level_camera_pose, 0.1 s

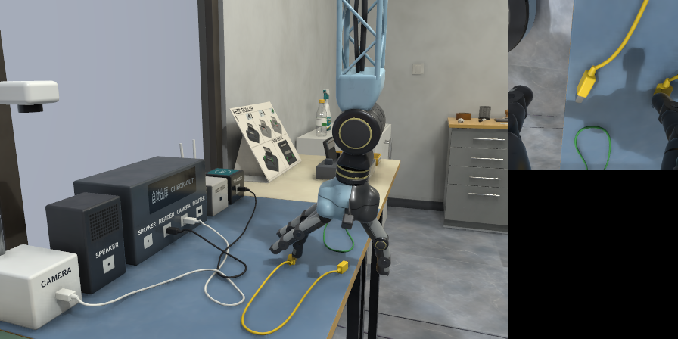R 165 358 825, -6 97 23, -96 -11 24, 148, tips 0 -87 176, 30 125 157, 0 84 179, -30 123 158. Camera 382, 0 21 98, 100 1 0
R541590456494597523404489524148t500500500i500500500m500500500r500500500

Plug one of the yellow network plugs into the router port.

R542591456496597523404490524146t500501500i500500499m500498501r500502498
